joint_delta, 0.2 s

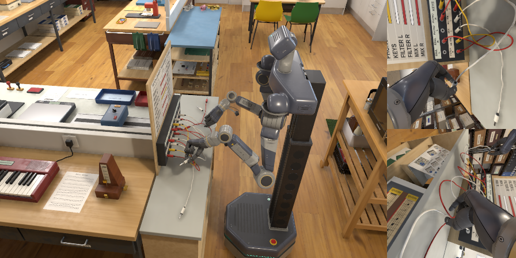R joints 25 -14 -4 117 47 -74 -120, 418 -189 48, 70 -11 -71, 16 99 0, 8, tips 15 30 125, 15 64 126, 6 43 74, -10 41 66, -21 39 60. L joints 73 23 -65 126 19 -78 -51, 474 296 184, 47 52 -71, -74 68 0, 1, tips 14 -36 124, 16 -58 125, 7 -45 62, -10 -43 56, -22 -42 50. Torso joints 664. Base. Camera 316 1390 1222, 9 -79 -61, -99 -11 -1

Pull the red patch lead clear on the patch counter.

R500500501499501500498492t500505500i501494500m500500500r500500500l500500500 L471571533489622497470499t502483494i503517494m500500500r500500500l500500500 B500500500
